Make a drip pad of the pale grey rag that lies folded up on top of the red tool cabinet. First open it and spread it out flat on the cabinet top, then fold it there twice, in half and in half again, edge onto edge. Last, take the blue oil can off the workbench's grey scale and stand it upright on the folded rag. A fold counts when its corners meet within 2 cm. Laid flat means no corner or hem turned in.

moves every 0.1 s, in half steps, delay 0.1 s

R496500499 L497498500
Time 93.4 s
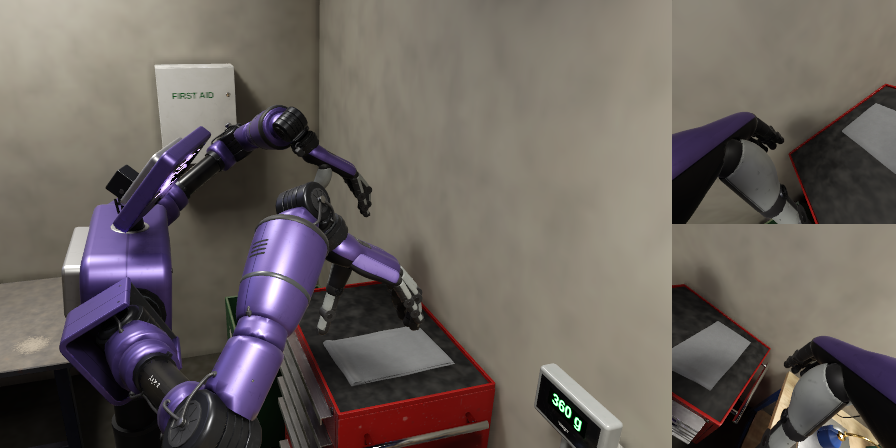C521 R517668537500600500595500530168t526481716i537682718m507683719r478684713l451681680e448657427 L500662699500600500405500470168t526519716i537318718m507317719r478316713l451319680e399623784

R497496500 L497496497
R497490500e521496515 L497490497e519516495
R496482499e524494515 L497482497e525516495
R496476499e524488515 L496476499e527512496
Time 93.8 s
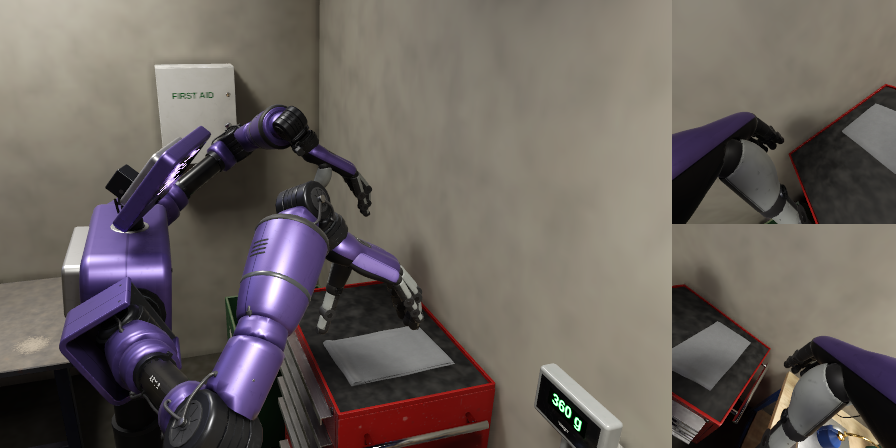C521 R517667537500600500595500530168t526482716i537682718m507683719r478684713l451681680e449656427 L500660699500600500405500470168t526519716i537318718m507317719r478316713l451319680e400624784

R496470499e523480516 L496472499e525504495
R497466500e523474516 L497468497e522496492
R497460500e524470518 L497462497e522492492
R498454499e524466518 L496454499e522486492
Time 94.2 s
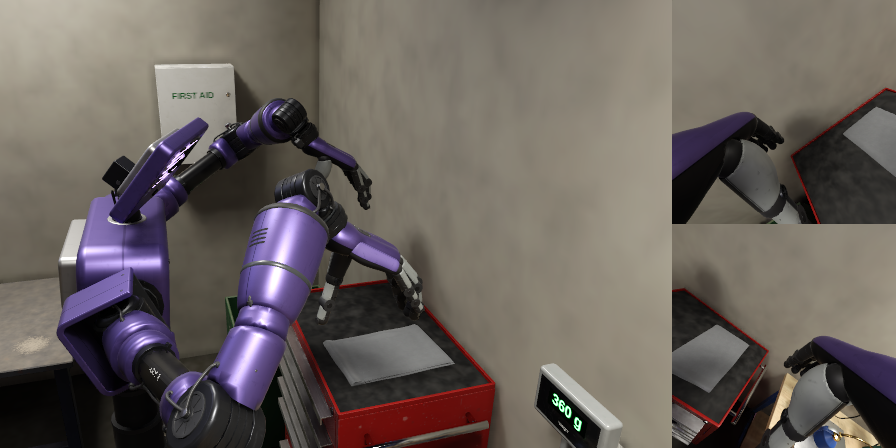C521 R517659537500600500595500530168t526481716i537682718m507683719r478684713l451681680e450651428 L500653699500600500405500470168t526519716i537318718m507317719r478316713l451319680e402621783

R496448499e524462518 L496448499e521482491
R494444500e526460522 L496444499e520480488
R497450500e524464521 L498452499e519482490
R498458499e521468518 L498460499e518484491
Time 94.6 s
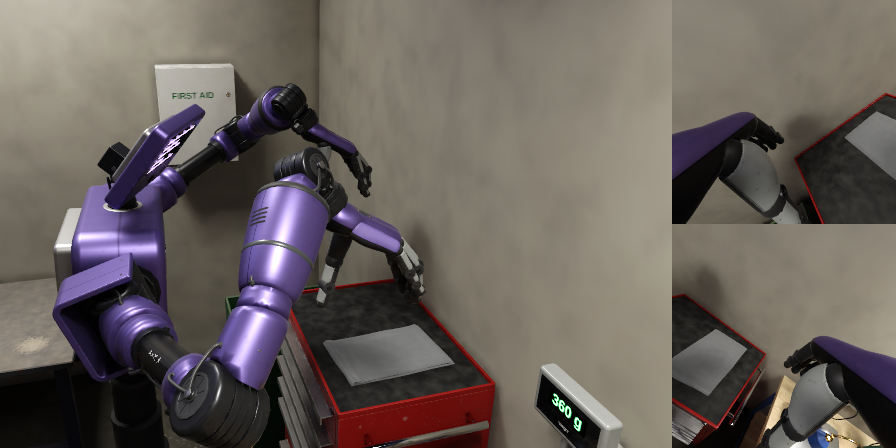C521 R517648537500600500595500530168t526481716i537682718m507683719r478684713l451681680e452642429 L500642699500600500405500470168t526519716i537318718m507317719r478316713l451319680e404614782

R498466499e518470515 L498466499e515484494
R497462497e518468515 L497462497e515482494
R496454499e520464517 L496454499e515478492
R497458500e520466517 L496458499e514480493
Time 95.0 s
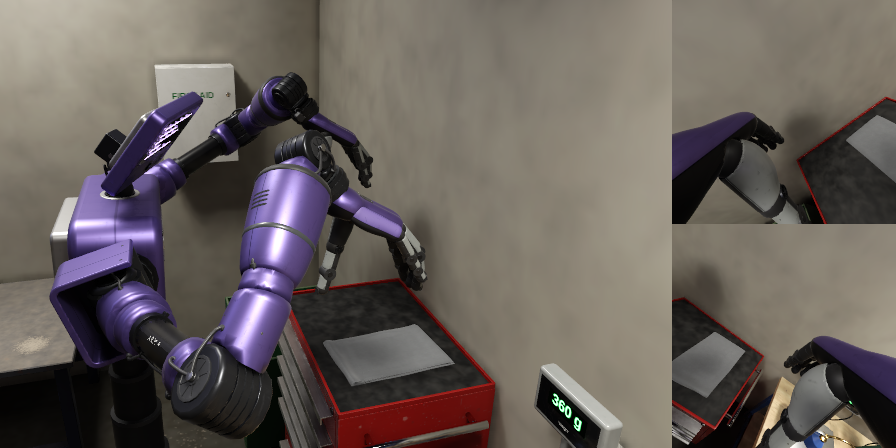C521 R517641537500600500595500530168t526481716i537682718m507683719r478684713l451681680e452637430 L500635699500600500405500470168t526519716i537318718m507317719r478316713l451319680e404609782

R497460500e520468517 L497462497e516484493
R497462500e520468517 L497462497e516484493
R497460500e520468517 L497460497e514480493
R494460500e521470518 L497460497e514482493
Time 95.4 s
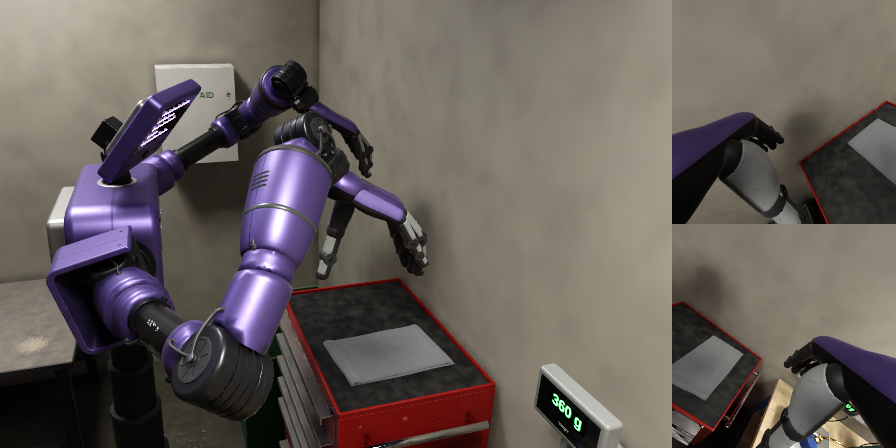C521 R517633537500600500595500530168t526481716i537682718m507683719r478684713l451681680e453629430 L500627699500600500405500470168t526519716i537318718m507317719r478316713l451319680e405602781

R496462499e520472517 L496462499e515484494
R497460500e520468517 L497460500e515482494
R497458500e520466517 L498460499e514480493
R496462499e520470517 L497462497e515482492
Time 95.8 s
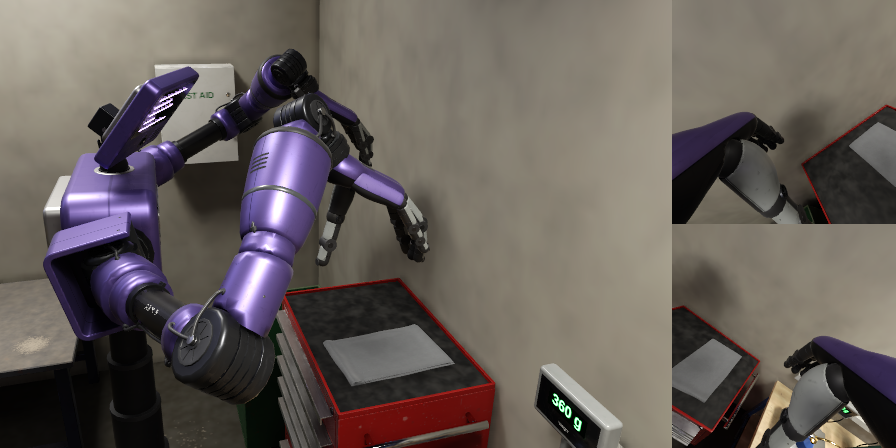C521 R517623537500600500595500530168t526481716i537682718m507683719r478684713l451681680e454620431 L500617699500600500405500470168t526519716i537318718m507317719r478316713l451319680e406594781

R496466499e520474517 L496466499e515484494
R498460499e520468517 L497460497e515480494
R498456499e520464517 L497458497e514478493
R496456499e521468518 L496458499e515480492
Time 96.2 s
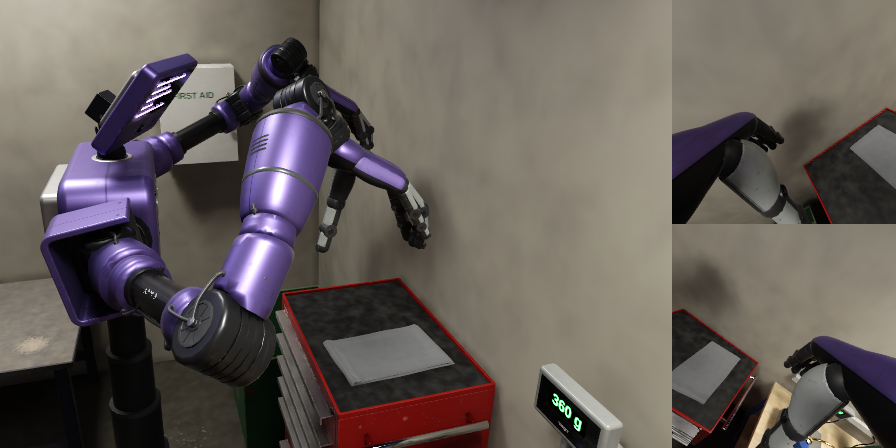C521 R517615537500600500595500530168t526481716i537682718m507683719r478684713l451681680e454612431 L500609699500600500405500470168t526519716i537318718m507317719r478316713l451319680e407587780

R496462499e521472518 L496464499e514482493
R497462500e521470518 L497462497e514482493
R497466500e521472518 L497464497e515484494
R497460500e521468518 L497460497e516480493
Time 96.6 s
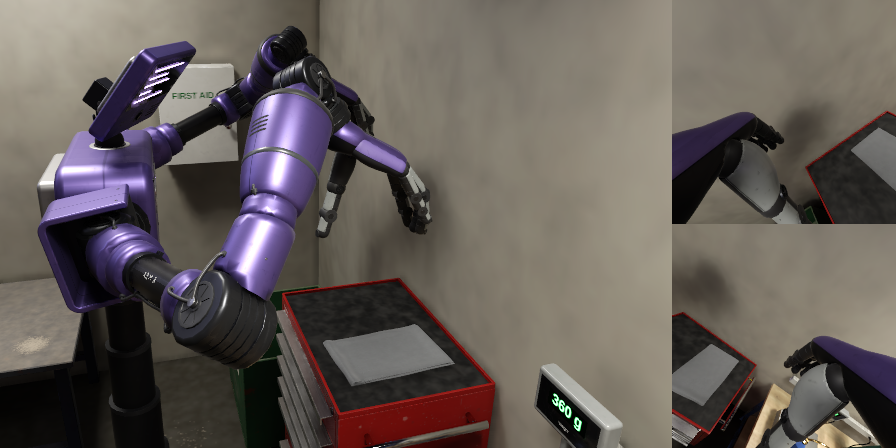C521 R517607537500600500595500530168t526481716i537682718m507683719r478684713l451681680e455605432 L500601699500600500405500470168t526519716i537318718m507317719r478316713l451319680e407580780

R496454499e521464518 L496456499e515476492
R496456499e523466519 L496456499e515478492
R496458499e523470519 L497458497e515480492
R497460500e524470521 L497460497e515480492
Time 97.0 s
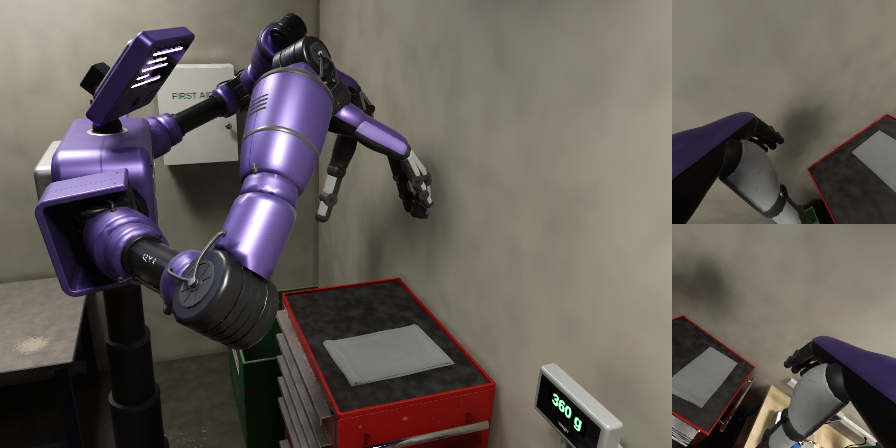C521 R517598537500600500595500530168t526481716i537682718m507683719r478684713l451681680e455597432 L500592699500600500405500470168t526519716i537318718m507317719r478316713l451319680e408573780

R497462500e523470519 L497462497e515482492
R496464499e521472518 L497464497e515484492
R496464499e523474519 L496466499e515484492
R496462499e524474521 L496462499e514484493
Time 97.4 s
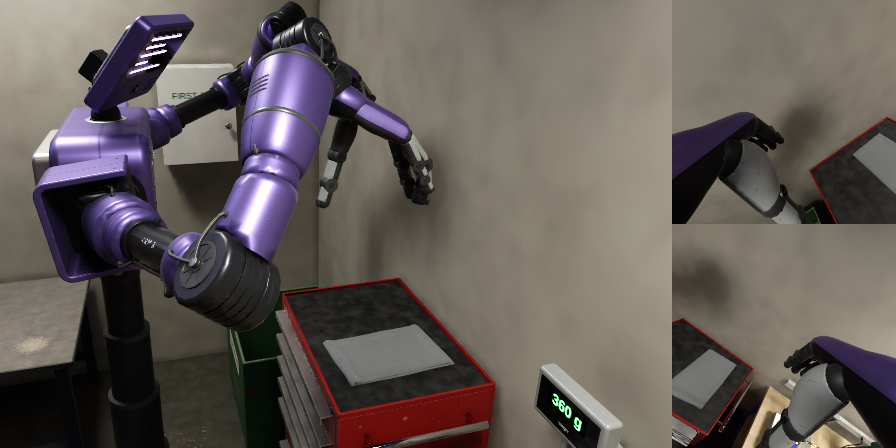C521 R517590537500600500595500530168t526481716i537682718m507683719r478684713l451681680e456590433 L500585699500600500405500470168t526519716i537318718m507317719r478316713l451319680e409567779

R497460500e524472521 L497460497e515482492
R497462500e524472521 L497462497e515482492
R496460499e524472521 L496462499e515482492
R496460499e524472521 L496460499e515484492
